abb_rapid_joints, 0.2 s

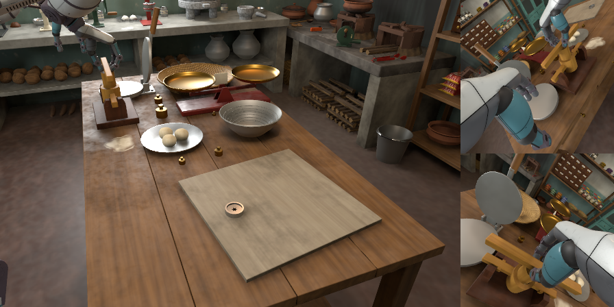R joints -42 143 59 113 65 -85 121, 726 -170 984, 0 0 -100, 73 -69 0, 17, tips 22 40 153, 30 77 154, 6 78 154. L joints 97 36 -60 83 91 -73 -32, 825 98 1002, 0 0 -100, -31 95 0, 90, tips 21 -3 153, 30 -113 155, 6 -113 155. Torso joints 440. Base. Camera -286 -1153 1397, 78 35 -52, 41 -91 0
T_ROB_R: MoveAbsJ [-41.7,142.6,59.0,113.4,65.4,-84.9,121.3], vmax, fine, tool0;
T_ROB_R: g_MoveTo 16.7;
T_ROB_R: Set_thumb [21.6,40.1,153.0];
T_ROB_R: Set_index [29.7,77.0,154.0];
T_ROB_R: Set_middle [6.3,77.5,153.6];
T_ROB_L: MoveAbsJ [97.3,36.0,-60.5,83.0,90.8,-72.8,-31.8], vmax, fine, tool0;
T_ROB_L: g_MoveTo 89.6;
T_ROB_L: Set_thumb [21.1,-2.8,153.3];
T_ROB_L: Set_index [30.2,-112.9,154.8];
T_ROB_L: Set_middle [6.0,-112.8,154.5];
Set_torso [440.1];
Set_base [0.0,0.0,0.0];

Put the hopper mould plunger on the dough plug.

T_ROB_R: MoveAbsJ [-41.8,142.6,58.9,113.4,65.2,-84.8,121.4], vmax, fine, tool0;
T_ROB_R: g_MoveTo 2.1;
T_ROB_R: Set_thumb [23.5,56.8,147.4];
T_ROB_R: Set_index [29.0,65.9,151.3];
T_ROB_R: Set_middle [6.5,71.5,151.1];
T_ROB_L: MoveAbsJ [97.3,36.1,-60.5,83.0,90.8,-72.8,-31.8], vmax, fine, tool0;
T_ROB_L: g_MoveTo 90.2;
T_ROB_L: Set_index [30.2,-112.7,154.8];
T_ROB_L: Set_middle [6.1,-113.3,154.5];
